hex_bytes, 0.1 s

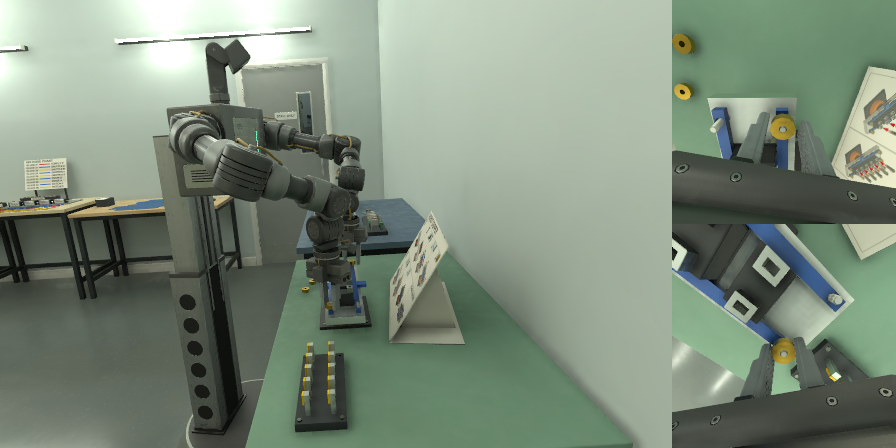R -42 439 950, 0 100 0, 82 0 -58, 24. L 28 439 1290, 0 100 0, 98 0 -22, 34. Base. Camera 552, -1 23 97, 100 6 0

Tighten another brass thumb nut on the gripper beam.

8008008008008008E6FFB8008008007FD80069EB09800800800
